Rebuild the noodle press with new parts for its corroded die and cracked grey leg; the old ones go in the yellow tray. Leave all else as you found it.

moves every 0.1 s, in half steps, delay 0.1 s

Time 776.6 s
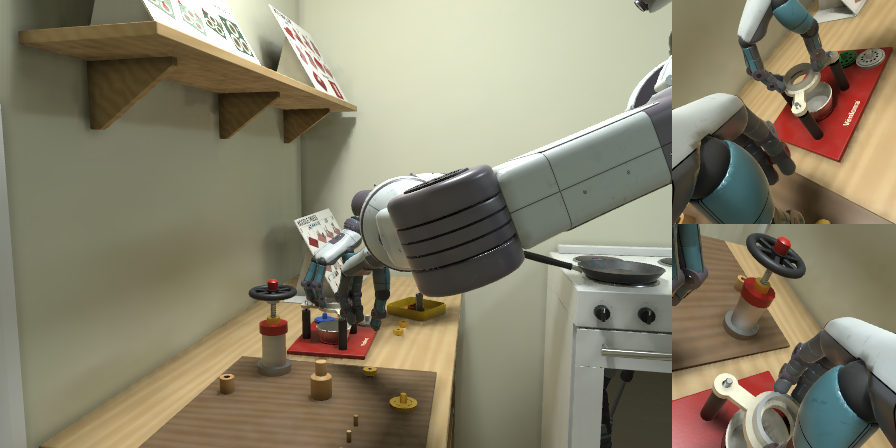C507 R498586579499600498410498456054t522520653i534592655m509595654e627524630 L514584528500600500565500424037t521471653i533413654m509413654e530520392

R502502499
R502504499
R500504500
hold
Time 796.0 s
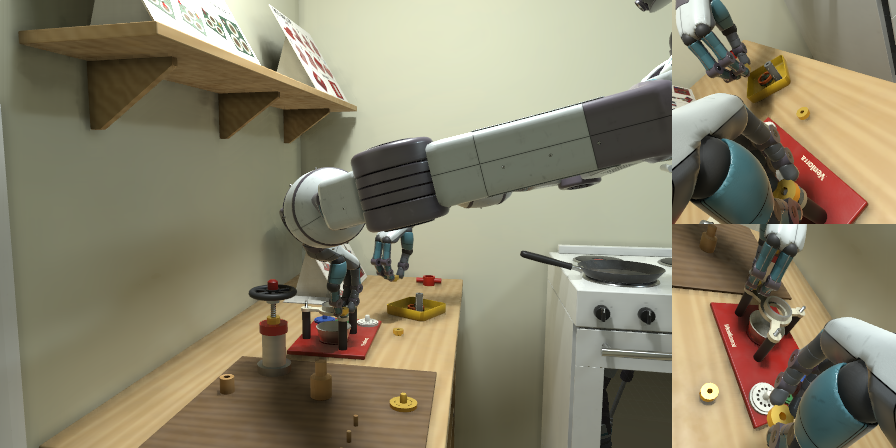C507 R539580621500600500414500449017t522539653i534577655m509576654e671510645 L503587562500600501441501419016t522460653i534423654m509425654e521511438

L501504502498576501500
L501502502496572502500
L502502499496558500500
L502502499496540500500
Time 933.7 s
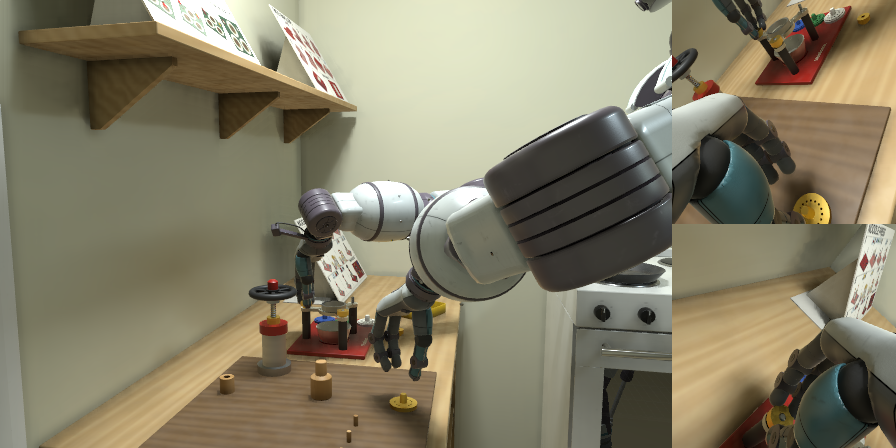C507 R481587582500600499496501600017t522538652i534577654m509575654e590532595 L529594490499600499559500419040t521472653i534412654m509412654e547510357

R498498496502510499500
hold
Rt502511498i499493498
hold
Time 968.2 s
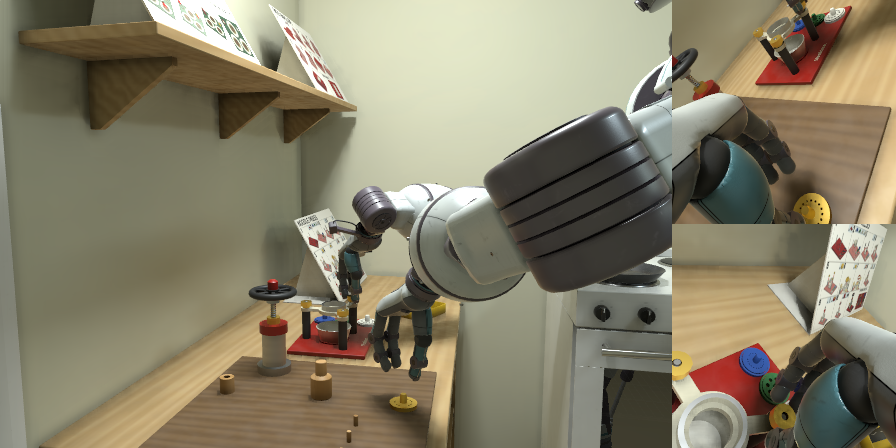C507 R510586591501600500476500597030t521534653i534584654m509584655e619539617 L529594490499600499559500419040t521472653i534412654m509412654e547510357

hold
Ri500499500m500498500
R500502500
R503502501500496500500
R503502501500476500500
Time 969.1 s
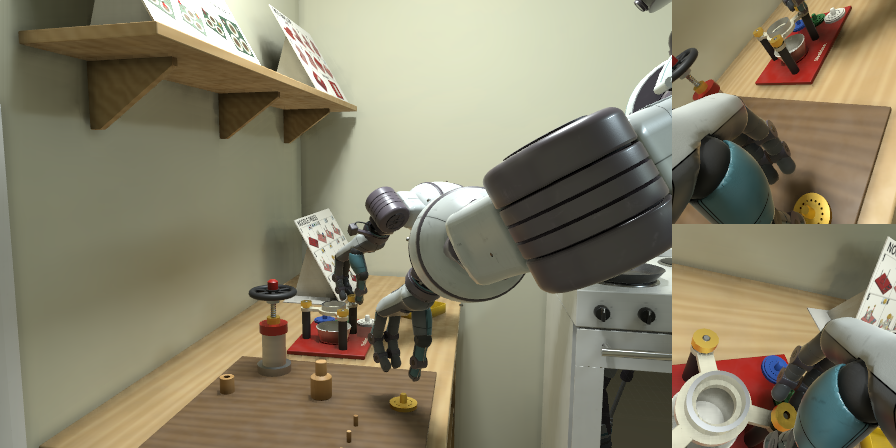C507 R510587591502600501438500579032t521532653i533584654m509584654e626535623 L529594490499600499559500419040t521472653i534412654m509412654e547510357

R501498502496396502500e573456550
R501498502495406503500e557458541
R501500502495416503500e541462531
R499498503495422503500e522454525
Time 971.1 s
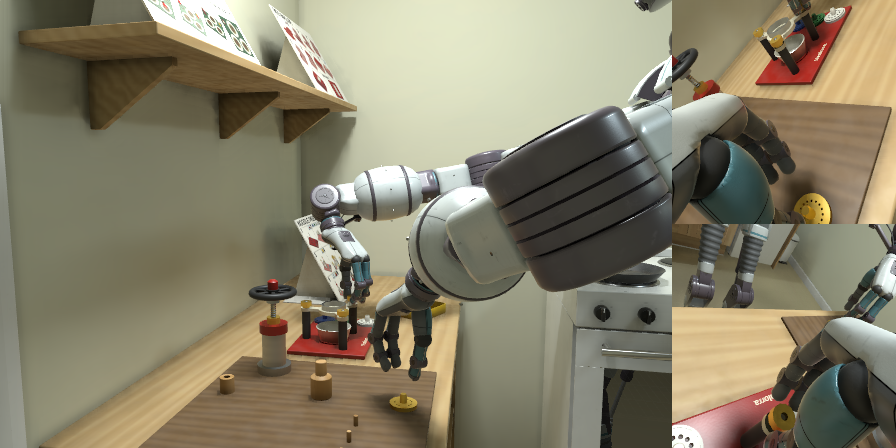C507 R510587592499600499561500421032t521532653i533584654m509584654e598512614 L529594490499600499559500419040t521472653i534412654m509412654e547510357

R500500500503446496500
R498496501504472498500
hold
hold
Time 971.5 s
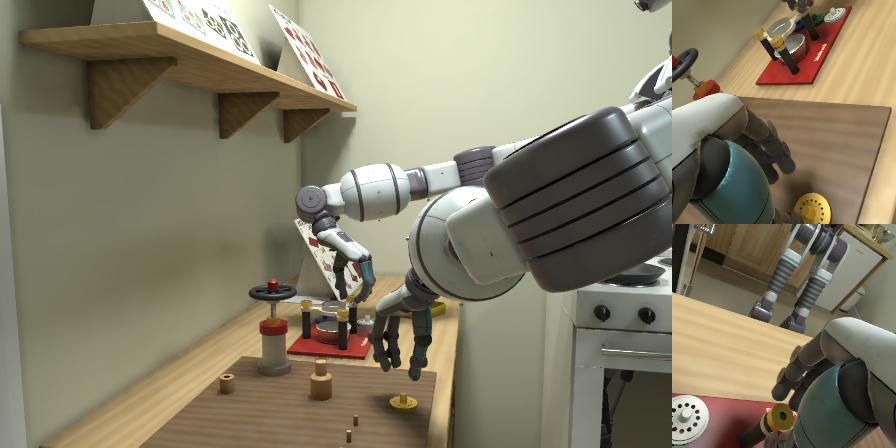C507 R510587592500600499579500438032t521532653i533584654m509584654e593511609 L529594490499600499559500419040t521472653i534412654m509412654e547510357

hold
R500500500
Rt500502500i500499500m500499500
Rt500506500i500496500m500495500
Ri500496500
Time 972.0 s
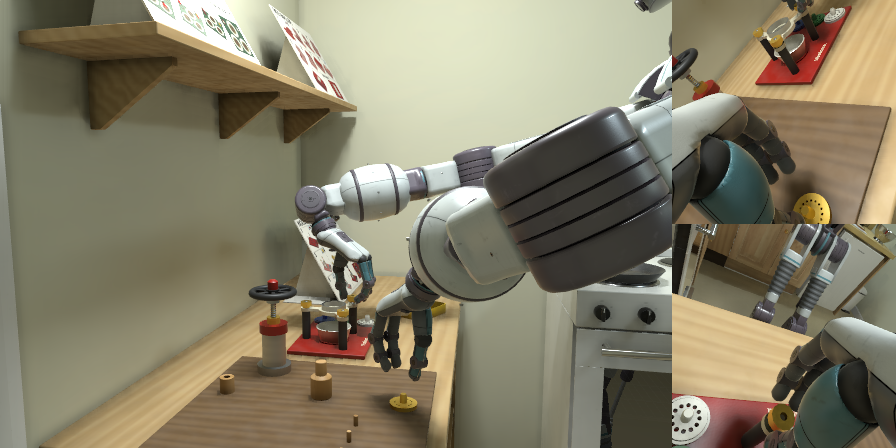C507 R510587592500600500579500438030t521533653i533584654m509583654e592510609 L529594490499600499559500419040t521472653i534412654m509412654e547510357

Rt500505500i500496500m500495500
Rt500500499i500496500m500495500
Ri500496500m500495500
R502500499500504500500t500501500i500501500m500501500
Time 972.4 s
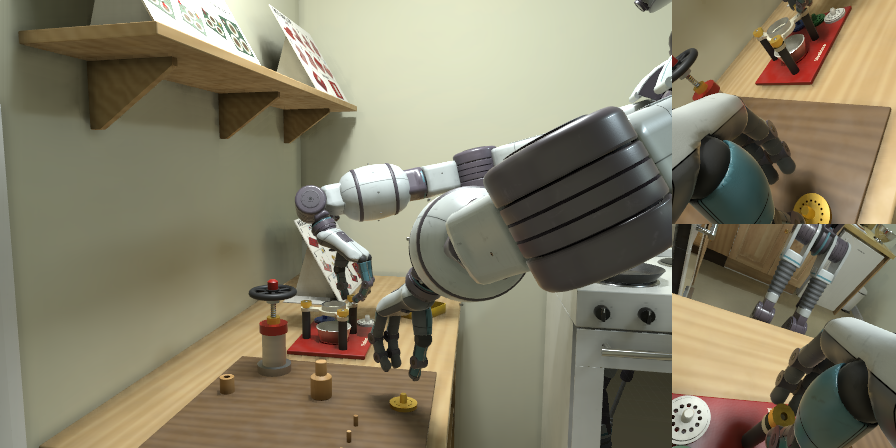C507 R510587592500600500579500438021t521536653i533579655m509577655e592510609 L529594490499600499559500419040t521472653i534412654m509412654e547510357

R500500500500520500500t501507499i500499499m500499499
R500500500500538500500t501513497i499497499m500497498
R501500502500558500500t502516496i499494499m499494498
R503500501498572501500t502514496i499494498e559510549
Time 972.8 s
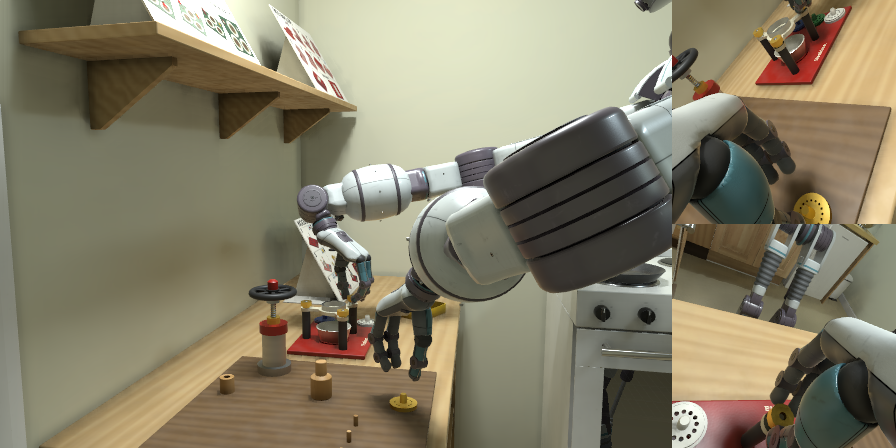C507 R510587592500600500569500428019t521538653i534578654m509577654e594511611 L529594490499600499559500419040t521472653i534412654m509412654e547510357

R504500500498580501500i499493498e569510557
R504500500498580501500m500495498e577510557
R504500500498580501500e583512557
R503500501499580503500e586508555
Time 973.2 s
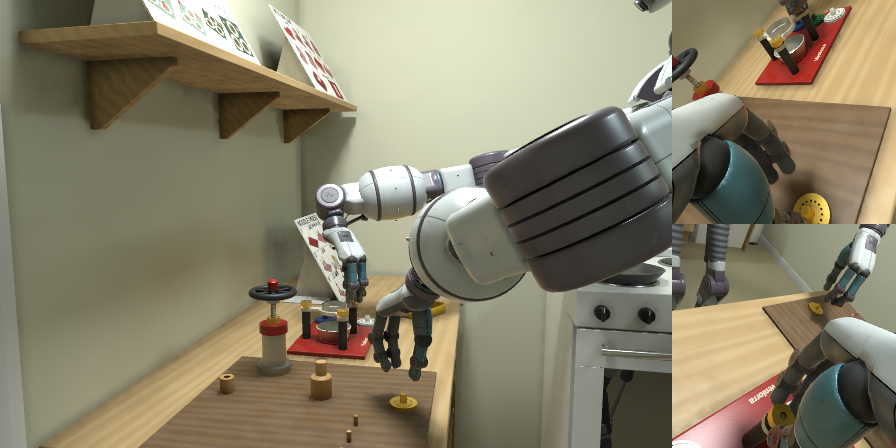C507 R510587592501600501521501402018t520538653i533578654m508576654e607514621 L529594490499600499559500419040t521472653i534412654m509412654e547510357

R504500500499580503500e586504550
R504500500497580504500e584498547
R504500498497580504500e580492542
R504502498499580503500e571486538
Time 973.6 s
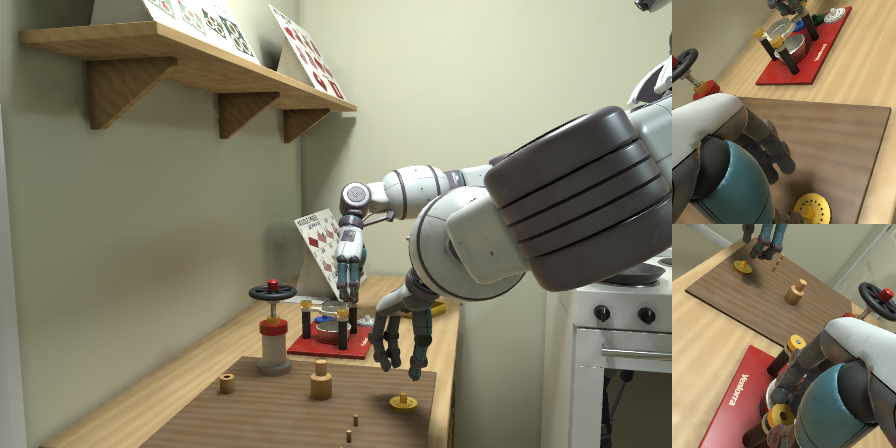C507 R510587592501600501464501407018t520539653i533578654m509576654e624514631 L529594490499600499559500419040t521472653i534412654m509412654e547510357

R504500498499574503500e558480531
R503500496499568503500e546478524
R501500497499562503500e533484517
R503500496499560503500e529498512
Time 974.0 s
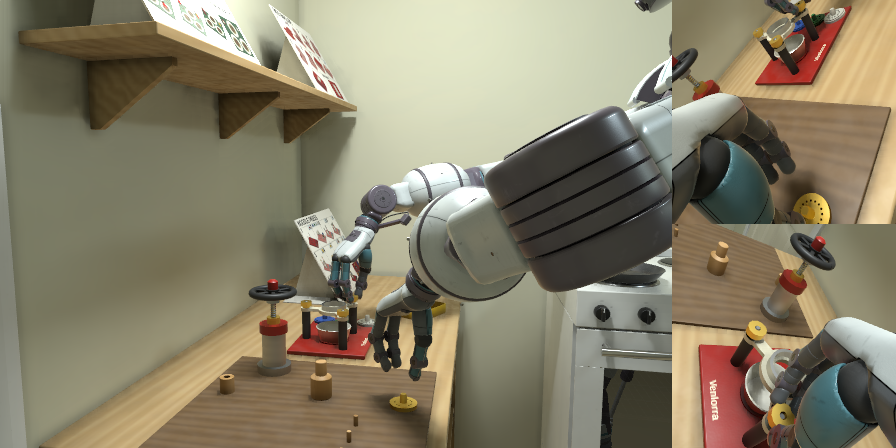C507 R510587592501600501420501439018t520539653i533578654m509576654e635510638 L529594490499600499559500419040t521472653i534412654m509412654e547510357

R503500496499560503500
R503500496501560502500
R500500496500562500500
R500500496500566500500
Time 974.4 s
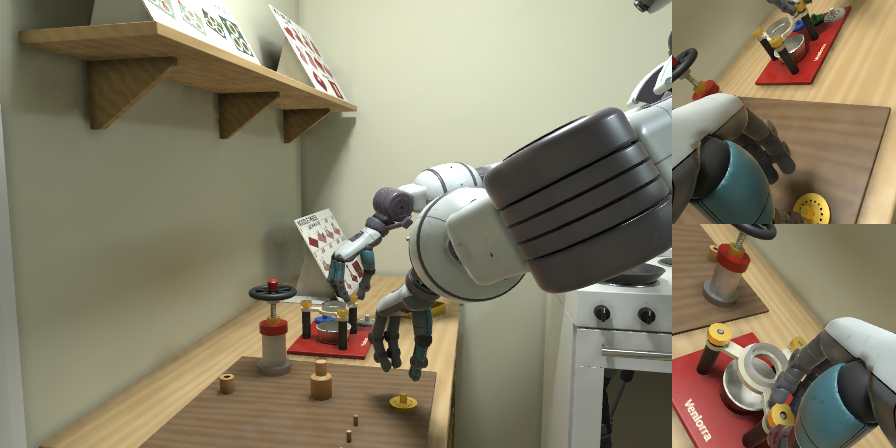C507 R510587592501600500401501485018t520539653i533578654m509576654e640511639 L529594490499600499559500419040t521472653i534412654m509412654e547510357

R500500496503572501500t504513497
R500502496503578501500
R499502494503580501500e460528475
R499500494502580499500e447526471
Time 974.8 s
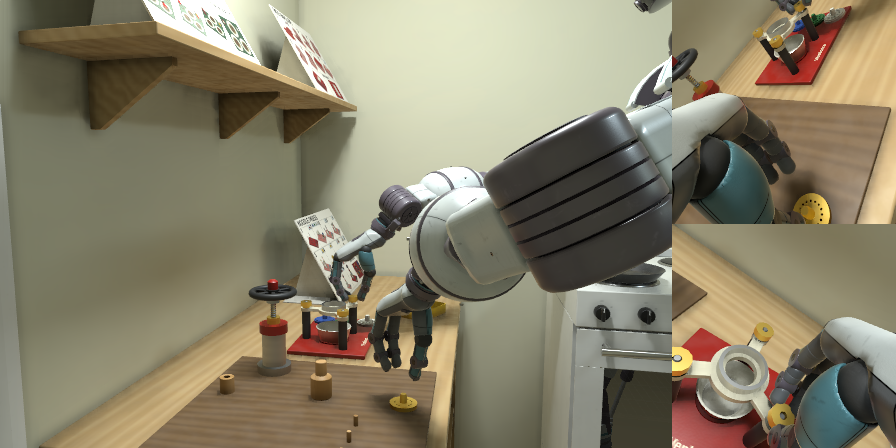C507 R510587592500600499407501538017t520539653i533578654m509576654e636517636 L529594490499600499559500419040t521472653i534412654m509412654e547510357

R497500495504580498500e439528464
R498502496504580498500e433532458
R498500496504580498500e432530454
R498500496504572498500e436528454
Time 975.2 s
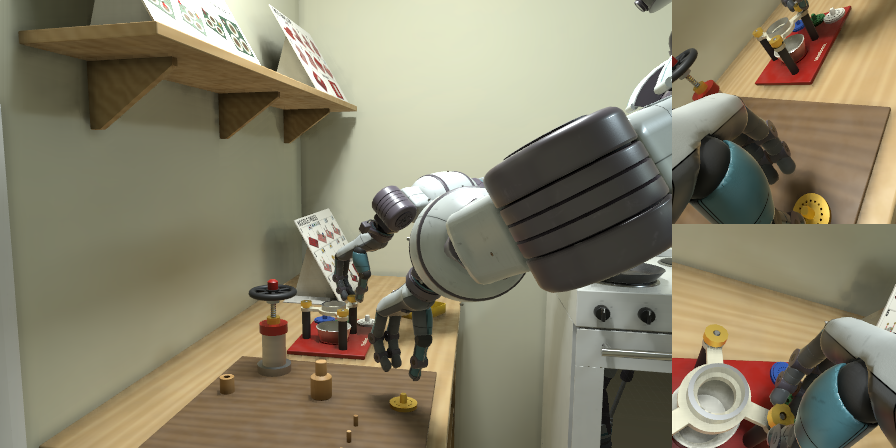C507 R510587592500600499444501583018t520539653i533578654m509576654e624523628 L529594490499600499559500419040t521472653i534412654m509412654e547510357

R498500496504554498500e449520461
R498500496504534498500
R499500498502516499500
hold
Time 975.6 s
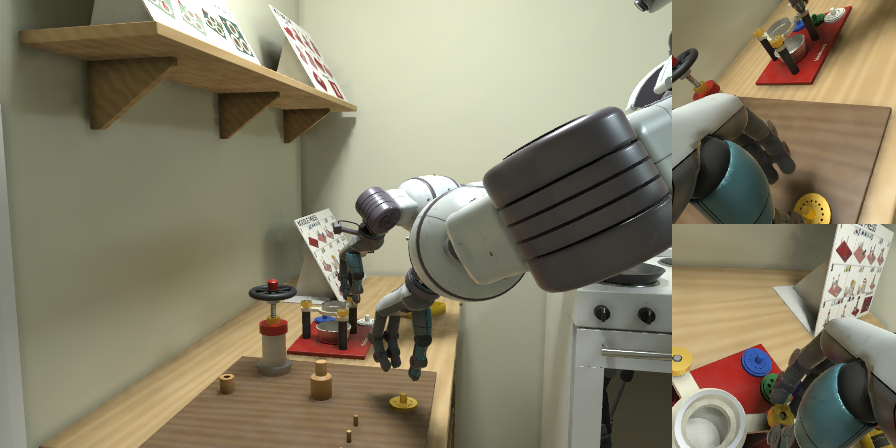C507 R510587591500600500475500597018t520539653i533578654m509576654e617526623 L529594490499600499559500419040t521472653i534412654m509412654e547510357

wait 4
Rt503510498i499495499m500496499
Rt501503499i500498499m500499499
Rt500499500i500501500m500501500
hold
Rt500499500i500501500m500501500
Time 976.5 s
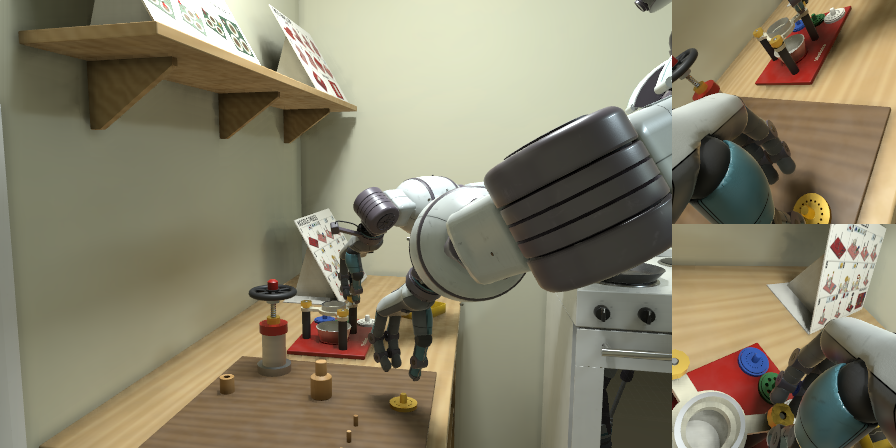C507 R510587591500600500476500597020t520538653i533579654m509577654e617526623 L529594490499600499559500419040t521472653i534412654m509412654e547510357

Ri500501500m500501500
Rt500497500i500503500m500503500
Rt501494500i500505500m500506500
Rt501495500i500504500m500506500
R500500500i500501500
R500500500500496500500m500501500
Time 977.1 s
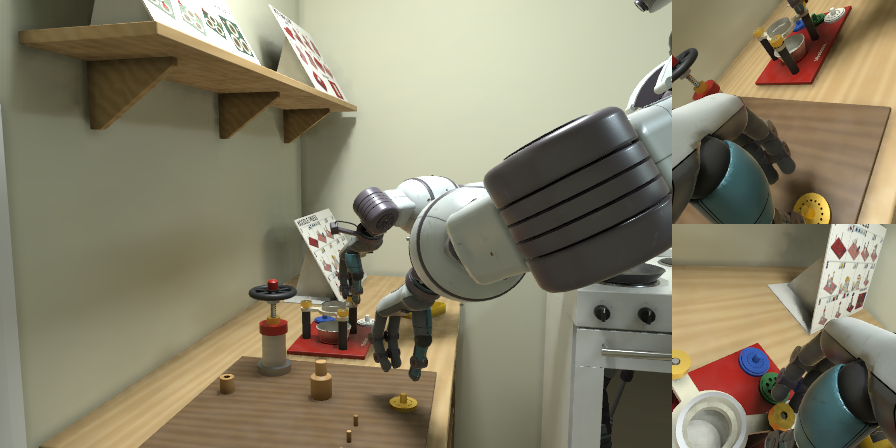C507 R510587591500600500476500597031t521532653i533585655m509583654e617526623 L529594490499600499559500419040t521472653i534412654m509412654e547510357

R500500500500476500500
R500500500500450500500
R500500500500424500500e559468546
R503500501497406499500e575460554
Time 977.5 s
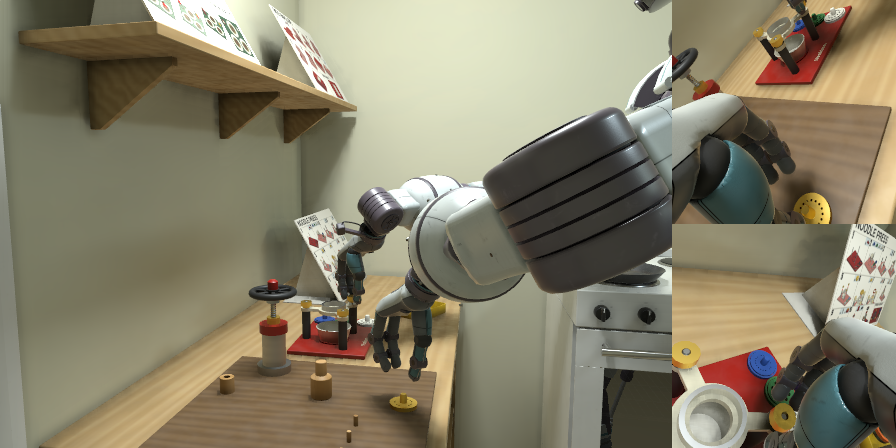C507 R510587591501600501452500588032t521532653i533584655m509584654e623523628 L529594490499600499559500419040t521472653i534412654m509412654e547510357

R504498503497398499500e581458553
R502500504496398502500e575462545
R501498502495406503500e558464535
R501500502495418503500e540468525
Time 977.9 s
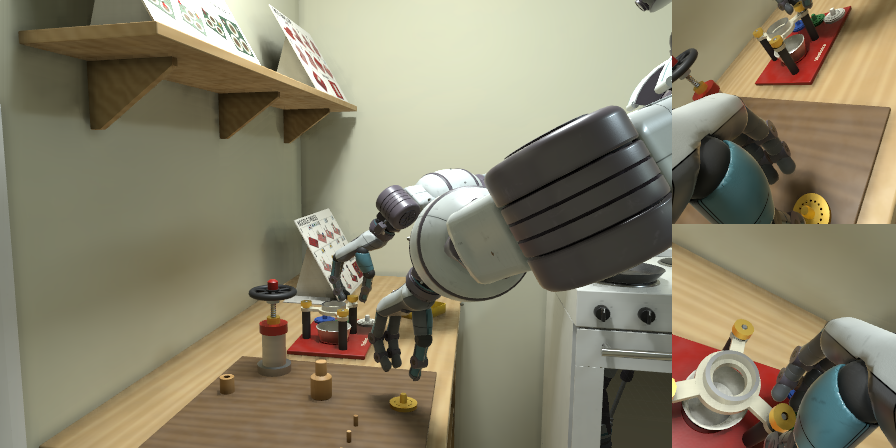C507 R510587591502600502409501542032t521532653i533584655m509584654e634516635 L529594490499600499559500419040t521472653i534412654m509412654e547510357

R500498500496428502500e523464518
R500500500496436502500e503448514
R498498501496442502500e489436510
R499498503496444500500e482440505
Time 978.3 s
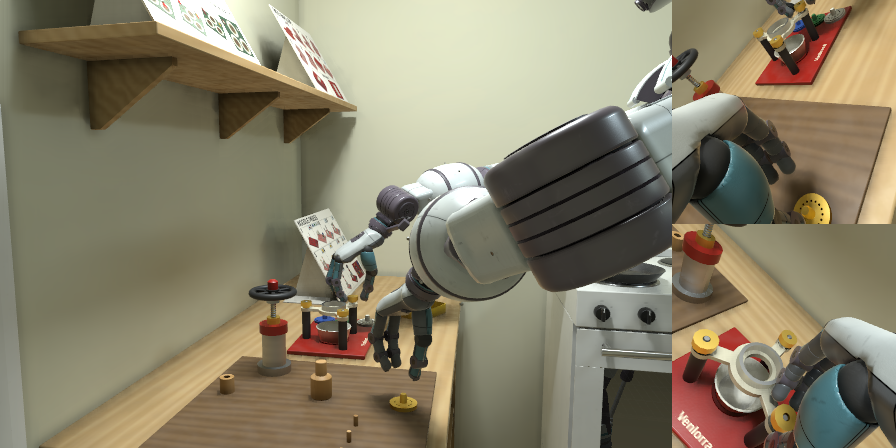C507 R510587591501600501401501488032t521532653i533584655m509584654e638508639 L529594490499600499559500419040t521472653i534412654m509412654e547510357

R499496503497446499500e481464498
R499500503497446499500e482498496
R498500501497444499500e480516492
R498500501497444499500e474516489
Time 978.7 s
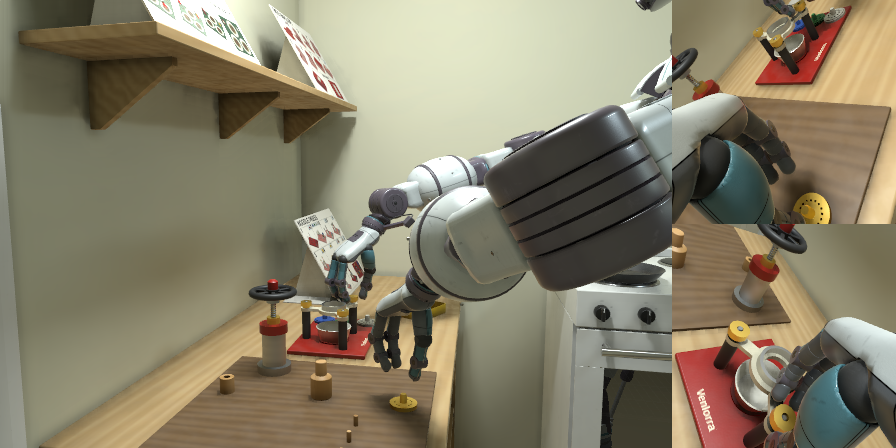C507 R510587591500600501413501450032t521532653i533584655m509584654e635500639 L529594490499600499559500419040t521472653i534412654m509412654e547510357

R497498499497438499500e466518482
R497500499497430499500e452524473
R497502499499422498500e440526466
R497502499499412498500e421520455
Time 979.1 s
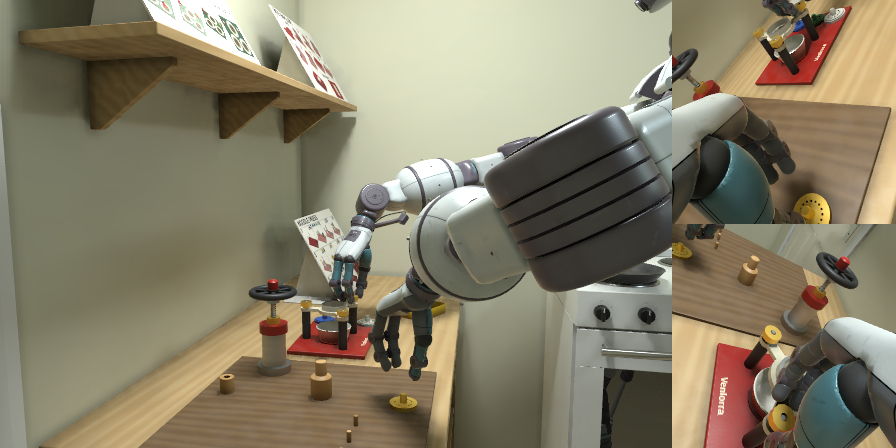C507 R510587592500600500444500417032t521532653i533584655m509584654e628505636 L529594490499600499559500419040t521472653i534412654m509412654e547510357

R497502499499402498500e406514443
R497498499501398497500e396504432
R499498498501396497500e392498425
R498498496503396496500e397492422
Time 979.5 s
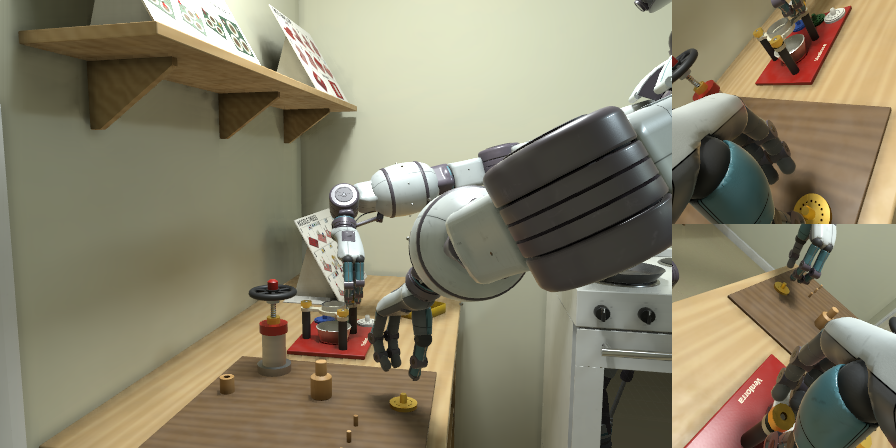C507 R510587592499600499519500402032t521532653i533584655m509584654e606508622 L529594490499600499559500419040t521472653i534412654m509412654e547510357

R496500497503400496500e408488426
R496498497503422496500e432488442
R500498500503448496500e458490461
R501498502504472498500
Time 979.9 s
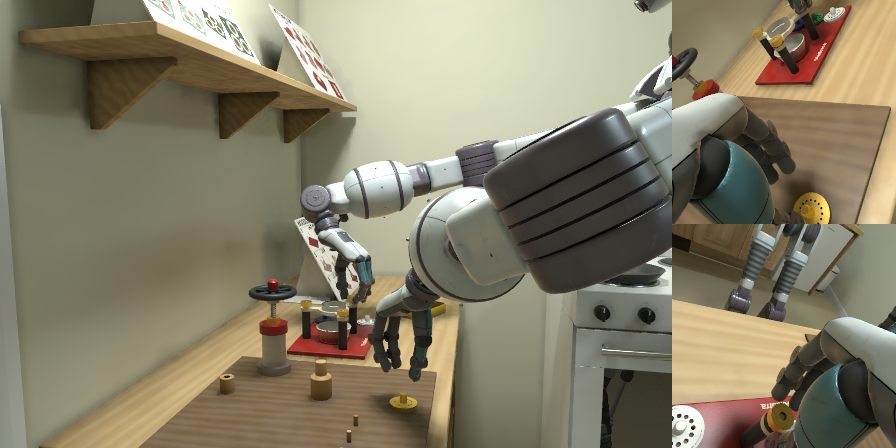C507 R509587592499600498573499432032t521532653i533584655m509584654e592506611 L529594490499600499559500419040t521472653i534412654m509412654e547510357

hold
hold
hold
hold
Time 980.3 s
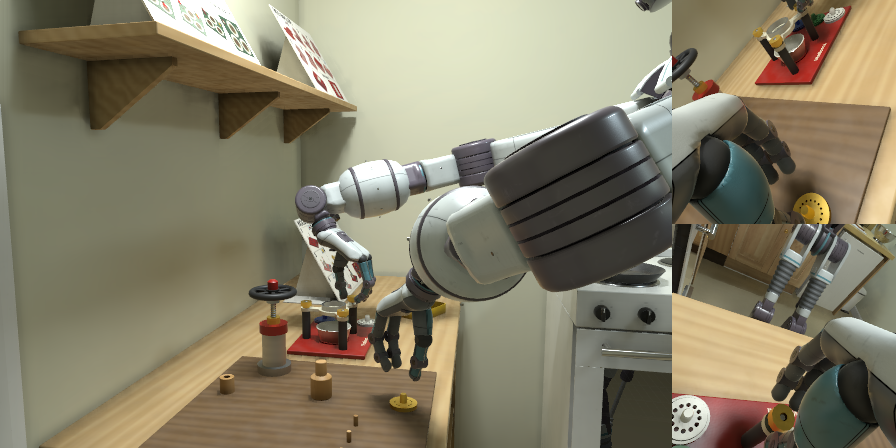C507 R510587592500600500579500438032t521532653i533584655m509584654e591505609 L529594490499600499559500419040t521472653i534412654m509412654e547510357

Rt500501500i500499500m500499500
Rt500505500i500495500m500496500
hold
Rt500504500i500495500m500496500
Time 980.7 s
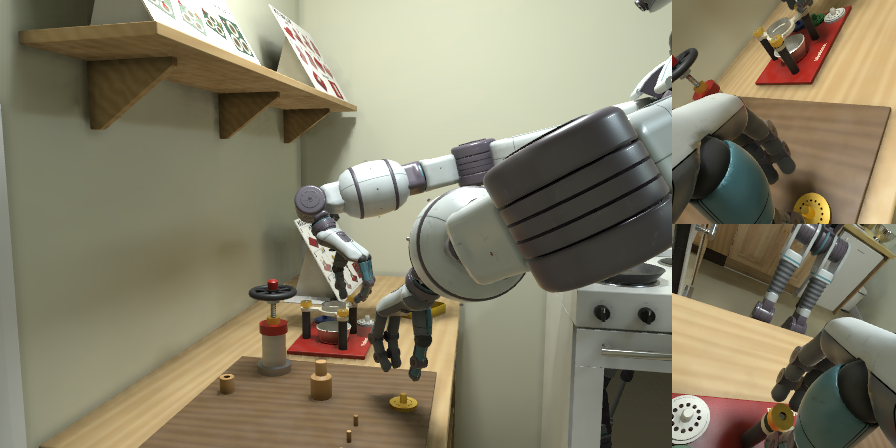C507 R510587592500600500579500438027t521534653i533581655m509582654e591505609 L529594490499600499559500419040t521472653i534412654m509412654e547510357

Rt500504500i500495500m500496500
Rt500499500i500495500m500496500
R500500500500504500500i500500499m500496500
R500500500500520500500t500501500i500498499m500501500
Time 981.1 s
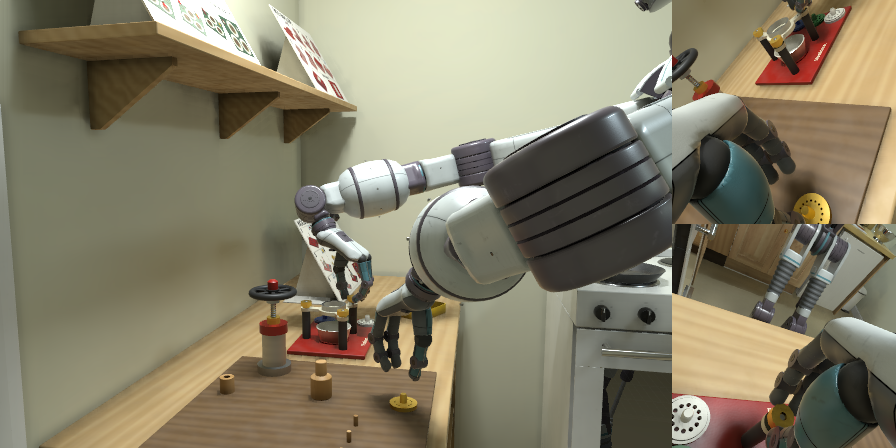C507 R510587592500600500579500438021t521536653i534577655m509578654e591505609 L529594490499600499559500419040t521472653i534412654m509412654e547510357

R500502500500538500500t501507499i499496499m500499499
R503502501500558500500t501512497i499493499m500496498
R503502501500572500500t502514496i499492498m500494498e558506551
R503500501498578501500t502514496e568504558
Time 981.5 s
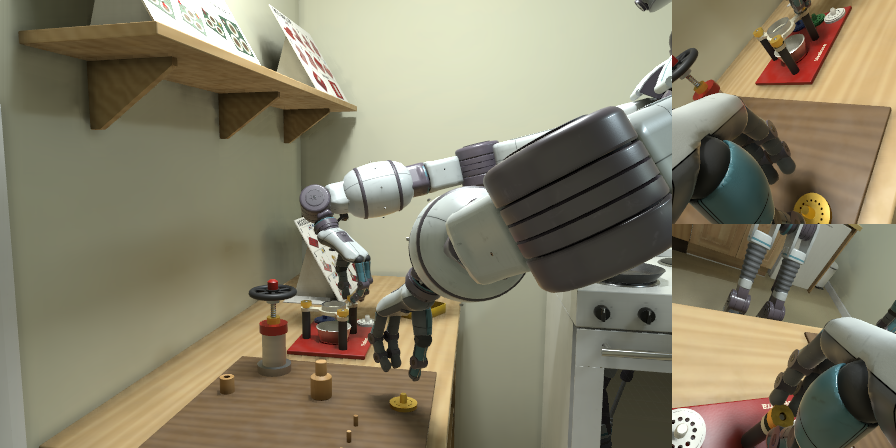C507 R510587592501600501554500416018t520537653i534576655m509577654e599507616 L529594490499600499559500419040t521472653i534412654m509412654e547510357

R503500501498580501500t503514497i499493498e577504559
R502500499499580503500t504514497e581504557
R502500499499580503500e584502554
R502500499497580504500e583496552
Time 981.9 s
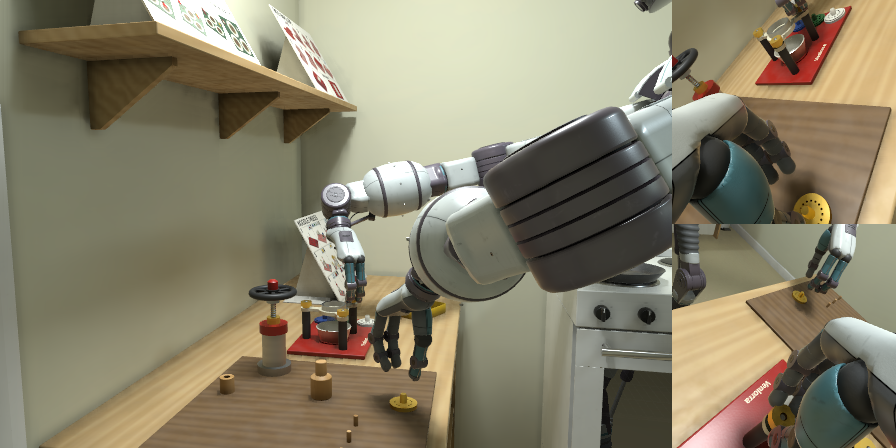C507 R510587592501600502499502400017t519538653i534575654m509576654e614507628 L529594490499600499559500419040t521472653i534412654m509412654e547510357

R502500499497580504500e580490547
R502500499499580503500e574484543
R502498499499578503500e566476536
R502500499499570503500e551468530
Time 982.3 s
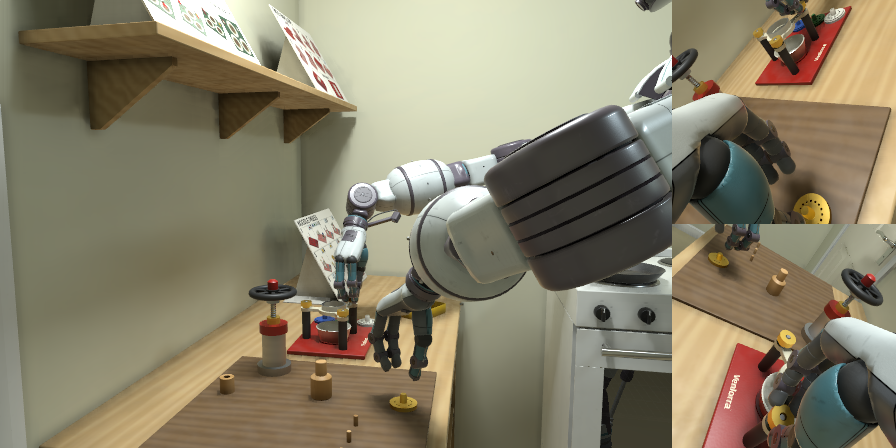C507 R510587592502600501450502414017t520538653i534575655m509576654e625505635 L529594490499600499559500419040t521472653i534412654m509412654e547510357

R502498499499562503500e534454523
R501500497499558503500e523454515
R501500497499556503500t505513496e519466511
R501500497501552502500e520496508
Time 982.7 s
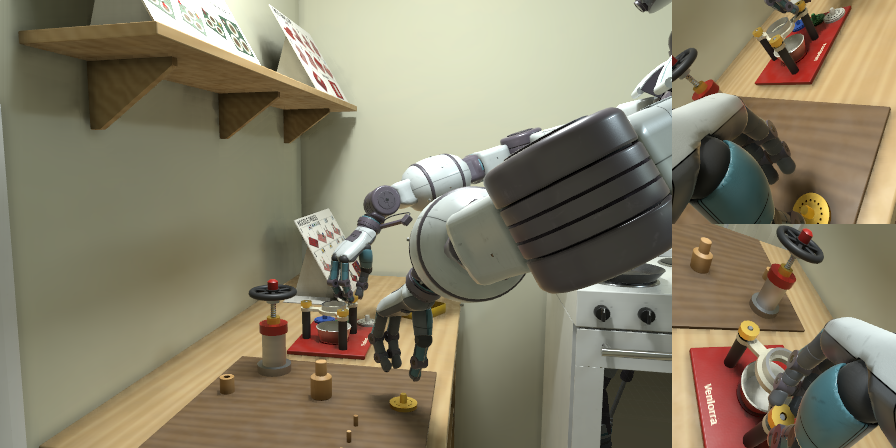C507 R510587592501600500413501451017t520538653i534575655m509576654e634495640 L529594490499600499559500419040t521472653i534412654m509412654e547510357

R503502496501550502500e516514505
R501500497503554501500e511516503
R501500497503556501500e504518498
R500500496503560501500e497524495
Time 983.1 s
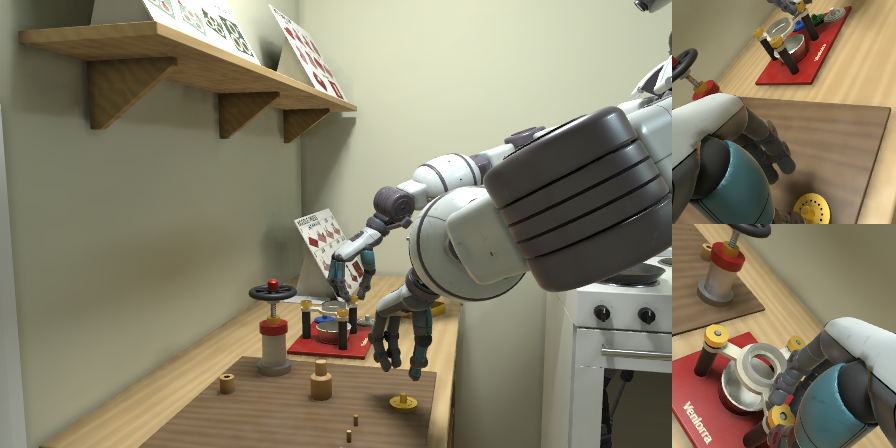C507 R510587592501600500401501488017t520539653i534575655m509576654e636499640 L529594490499600499559500419040t521472653i534412654m509412654e547510357

R500500496501568502500e486526489
R498502496502574499500i498492497e472528485
R498500496502576499500e460528478
R498500496504578498500e450528472
